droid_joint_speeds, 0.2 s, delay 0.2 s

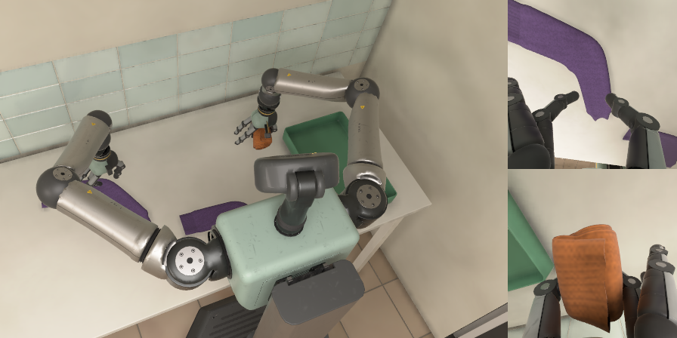R joints 99 33 -114 87 -71 8 66, 586 -218 917, 1 1 -100, 21 98 1, 9, tips 0 -17 144, 23 88 140, 0 10 146, -23 84 142. L joints 105 44 -123 86 -69 12 -128, 580 340 922, 0 0 -100, 19 -98 0, 40, tips 0 29 145, 23 -103 129, 0 -28 146, -23 -103 129. Torso joints 759. Base. Camera -328 377 2364, 46 -30 -84, -39 -91 11

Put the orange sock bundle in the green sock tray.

[0.19, 0.48, -0.28, 0.19, 0.07, 0.00, -0.48, 1.00, 0.000, 0.000, 0.000, 0.000, 0.000, 0.000, 0.000, 0.000, 0.000, 0.000, -0.007, -0.003, -0.01, 0.00, 0.00, 0.00, 0.01, 0.00, 0.00, 0.68, 0.000, 0.000, 0.000, 0.000, 0.000, 0.000, 0.000, 0.000, 0.000, 0.000, 0.000, 0.000, 0.004, 0.000, 0.000, 0.00]
